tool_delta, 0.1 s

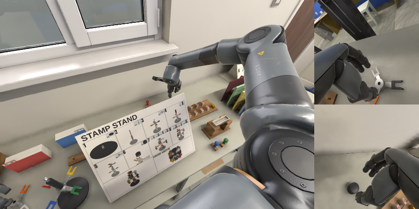R 94 539 624, 0 100 -1, 42 1 91, 47, tips 17 15 123, 26 78 124, 6 78 125, -13 40 67. L -535 542 80, 0 100 0, -89 1 46, 47, tips 17 -15 123, 26 -78 125, 6 -79 125, -13 -40 67. Base. Camera 622, 0 72 70, 100 0 0

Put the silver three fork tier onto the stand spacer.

R499502522500500500501t500500500i500500500m500501500r500500500 L500500517500499500501t500500500i500499500m500500500r500500500
